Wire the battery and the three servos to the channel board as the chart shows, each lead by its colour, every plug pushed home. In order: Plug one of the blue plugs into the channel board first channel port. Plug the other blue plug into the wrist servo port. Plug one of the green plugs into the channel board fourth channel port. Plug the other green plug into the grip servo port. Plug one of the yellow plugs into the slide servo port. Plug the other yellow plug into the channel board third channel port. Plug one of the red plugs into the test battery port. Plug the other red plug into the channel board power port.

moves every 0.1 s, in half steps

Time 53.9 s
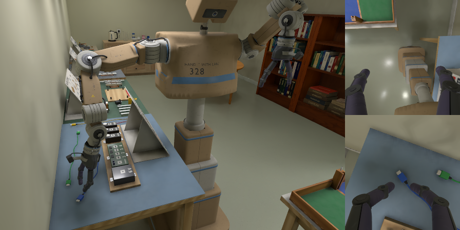C526 R416664421474594478436500577030t500476646i500523647e418556470 L607567470500600500406500465126t500575646i500426647e630497520

R498504506487470512500
R499504504485470511500
R499506504485470511500
R497506503485470511500
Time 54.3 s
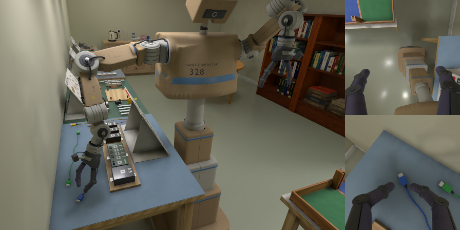C526 R416665421472589464421500561030t500476646i500523647e415557475 L607566470500600500406500465126t500575646i500426647e630497520

R499506504483470510500
R499506504482470508500
R497508503480470507500e490516520
R495512502480470507500
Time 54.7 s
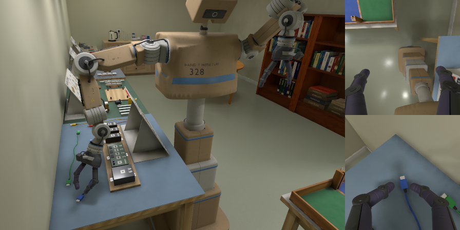C526 R415667420475582448410501544030t500476646i500523647e412559479 L607567470500600500406500465126t500575646i500426647e630497520

R495516502477470508500
R496516499478472506500e508536501
R497516501481478505500
R497512501486484503500
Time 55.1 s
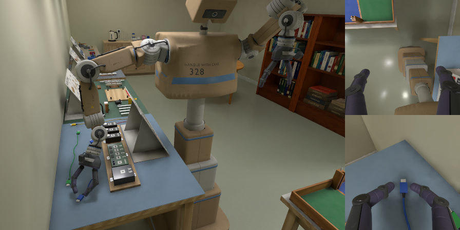C526 R414671420482573434404500527030t500476646i500523647e413565479 L607566470500600500406500465126t500575646i500426647e630497520

R502506501491490501500
hold
hold
hold
hold
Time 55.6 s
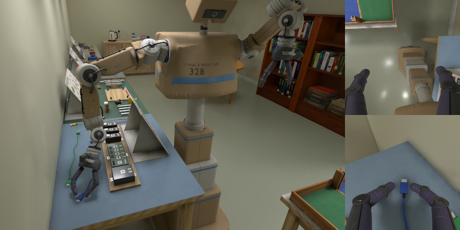C526 R414672420485570431403501522030t500476646i500523647e414567479 L607567470500600500406500465126t500575646i500426647e630497520

hold
R502494501
hold
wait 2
R495502502
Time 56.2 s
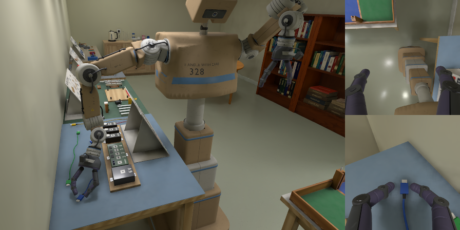C526 R414672419485570431403501522030t500476646i500523647e414567479 L607567470500600500406500465126t500575646i500426647e630497520

R488508502
R492512503
R499510504
hold
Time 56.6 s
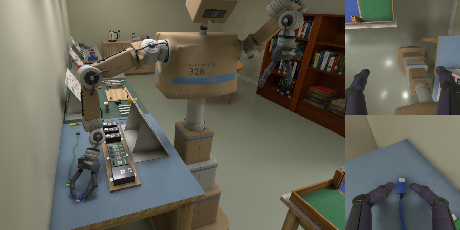C526 R413675420485570431403501522030t500476646i500523647e415569478 L607567470500600500406500465126t500575646i500426647e630497520

R501500503
hold
R501496503
R501496503
R501498503
R501502503
